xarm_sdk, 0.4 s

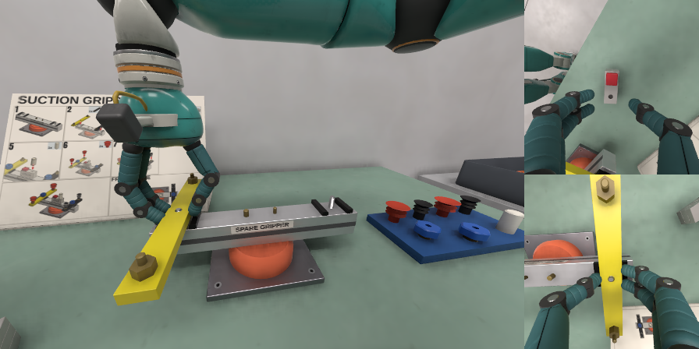R 432 -18 103, 0 0 -100, 25 97 0, 25, tips 0 -22 145, 12 20 146, -12 20 146. L 381 179 102, 0 0 -100, 95 32 0, 48, tips 0 33 146, 12 -32 147, -12 -32 147. Base. Head -24 20. Camera 193 -38 228, 86 -38 -34, -41 -91 0
right.set_servo_cartesian([431.8, -17.5, 103.0, 180.0, -0.1, 165.3])
right.set_gripper_position(169)
right.move_thumb(0.0, -22.0, 144.8)
right.move_index(11.5, 20.2, 145.9)
right.move_middle(-11.5, 20.1, 145.9)
left.set_servo_cartesian([380.7, 179.3, 101.8, 179.8, -0.2, 108.4])
left.set_gripper_position(322)
left.move_thumb(0.0, 32.9, 145.6)
left.move_index(11.5, -32.0, 146.7)
left.move_middle(-11.5, -32.0, 146.7)
base.move(0.0, 0.0, 0.0)
head.move(-24.1, 20.1)

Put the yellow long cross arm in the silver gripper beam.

right.set_servo_cartesian([431.7, -17.9, 99.9, 180.0, -0.2, 165.3])
right.set_gripper_position(272)
right.move_thumb(0.0, -31.5, 144.6)
right.move_index(11.5, 31.0, 145.7)
right.move_middle(-11.5, 30.2, 145.7)
left.set_servo_cartesian([381.1, 179.3, 102.1, 179.7, -0.2, 108.4])
left.set_gripper_position(327)
left.move_thumb(0.0, 33.3, 145.9)
left.move_index(11.5, -32.4, 146.8)
left.move_middle(-11.5, -32.4, 146.8)
base.move(0.0, -0.2, 0.0)
